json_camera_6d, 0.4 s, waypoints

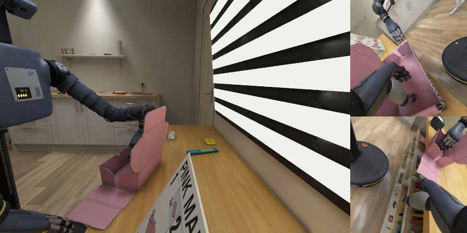R -321 299 329, -7 100 1, 27 1 96, 78, tips 24 53 119, 27 143 97, 5 149 106, -18 143 99, -37 120 89. L -165 188 709, -2 98 22, 24 -20 95, 41, tips 15 -17 124, 21 -73 125, 4 -74 126, -13 -77 122, -28 -72 109. Base. Camera 376, 2 -98 -22
{"right": {"position": [-0.321, 0.299, 0.329], "rotation": [-0.959, -0.073, 0.273, 0.274, 0.009, 0.962], "gripper": 0.078, "thumb": [0.024, 0.053, 0.119], "index": [0.027, 0.143, 0.097], "middle": [0.005, 0.149, 0.106], "ring": [-0.018, 0.143, 0.099], "little": [-0.037, 0.120, 0.089]}, "left": {"position": [-0.165, 0.188, 0.709], "rotation": [-0.971, -0.070, 0.229, 0.239, -0.204, 0.949], "gripper": 0.041, "thumb": [0.015, -0.017, 0.124], "index": [0.021, -0.073, 0.125], "middle": [0.004, -0.074, 0.126], "ring": [-0.013, -0.077, 0.122], "little": [-0.028, -0.072, 0.109]}, "base": [0.000, 0.000, 0.000]}

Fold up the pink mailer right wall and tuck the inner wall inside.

{"right": {"position": [-0.321, 0.328, 0.336], "rotation": [-0.959, -0.077, 0.272, 0.278, -0.088, 0.957], "gripper": 0.079, "thumb": [0.027, 0.055, 0.118], "index": [0.027, 0.144, 0.096], "middle": [0.005, 0.154, 0.102], "ring": [-0.017, 0.144, 0.097], "little": [-0.038, 0.123, 0.085]}, "left": {"position": [-0.166, 0.203, 0.711], "rotation": [-0.971, -0.069, 0.230, 0.240, -0.204, 0.949], "gripper": 0.028, "thumb": [0.015, -0.024, 0.124], "index": [0.021, -0.066, 0.125], "middle": [0.004, -0.064, 0.126], "ring": [-0.013, -0.067, 0.122], "little": [-0.028, -0.064, 0.109]}, "base": [0.000, 0.000, 0.000]}
